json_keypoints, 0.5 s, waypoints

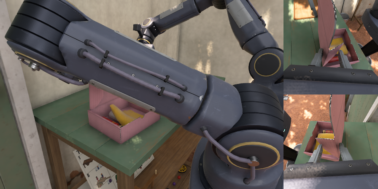R 526 -89 176, -12 76 -64, 99 16 0, 47. L 548 95 176, -28 -71 -64, -93 36 0, 43. Base. Camera 37 538 427, 53 -74 -41, -82 -58 0
{"right": {"points": [540.6, -179.8, 252.8, 492.9, -94.1, 176.1, 559.1, -83.5, 176.0]}, "left": {"points": [581.5, 180.7, 252.5, 518.9, 106.2, 175.6, 577.2, 83.7, 175.4]}, "base": [0.0, 0.0, 0.000]}

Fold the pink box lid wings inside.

{"right": {"points": [527.7, -176.3, 245.9, 483.0, -91.3, 166.6, 549.1, -80.6, 169.1]}, "left": {"points": [568.0, 183.0, 245.7, 506.9, 108.8, 166.5, 569.0, 84.7, 169.2]}}
